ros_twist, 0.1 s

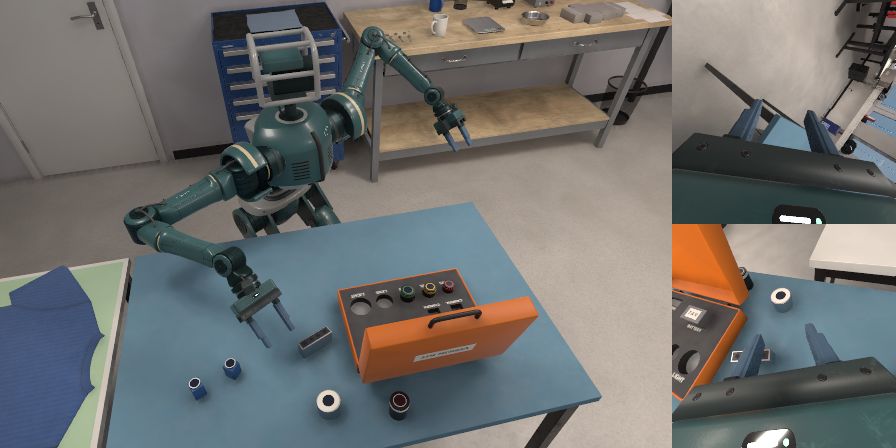R 493 -474 937, 80 -3 -59, -5 -100 0, 58. L 357 523 918, 71 0 -71, 71 -1 71, 60. Base. Camera 1025 -789 1857, -52 51 -69, 71 70 -3

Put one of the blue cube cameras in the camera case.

right_twist: {linear: {x: -0.117, y: -0.173, z: -0.026}, angular: {x: -0.04, y: -0.01, z: 0.44}}
right_gripper: {position: 0.054}
left_twist: {linear: {x: 0.000, y: 0.000, z: 0.000}, angular: {x: 0.00, y: 0.00, z: 0.00}}
left_gripper: {position: 0.060}
cmd_vel: {linear: {x: 0.000, y: 0.000}, angular: {z: 0.00}}
